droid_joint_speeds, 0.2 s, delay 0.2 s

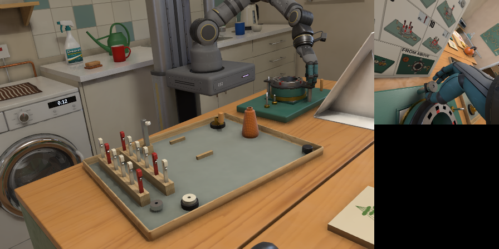R joints -64 53 -71 105 35 33 34, 535 8 957, -2 1 -100, 69 -72 -2, 34, tips 12 16 104, 18 62 106, 3 63 105. Torso joints 587. Base. Camera 1101 -998 1264, -72 59 -36, 66 74 -9

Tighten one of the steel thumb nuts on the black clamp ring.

[1.96, -0.64, 1.96, 0.06, 0.22, -0.25, -1.95, 0.58, 0.000, 0.000, 0.000, 0.000, 0.000, 0.000, 0.000, 0.000, 0.000, 0.000, 0.000, 0.000, 0.00]
